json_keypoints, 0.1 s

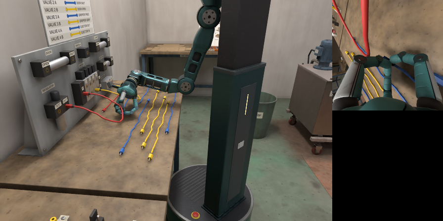R 195 428 837, -42 56 -71, 49 -52 -70, 4, tips 0 0 129, 12 7 138, -15 8 137. Base. Camera -690 864 1290, 71 -56 -42, -62 -78 -2
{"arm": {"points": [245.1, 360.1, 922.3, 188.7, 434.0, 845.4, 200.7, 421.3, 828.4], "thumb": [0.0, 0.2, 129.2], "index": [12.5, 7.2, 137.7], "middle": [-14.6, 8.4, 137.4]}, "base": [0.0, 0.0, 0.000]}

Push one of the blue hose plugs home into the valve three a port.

{"arm": {"points": [247.8, 366.6, 911.3, 189.4, 432.4, 829.1, 199.4, 421.5, 815.7], "thumb": [0.0, -0.8, 131.5], "index": [1.1, 0.6, 128.7], "middle": [-3.0, 1.6, 128.4]}, "base": [-0.2, 0.0, 0.000]}
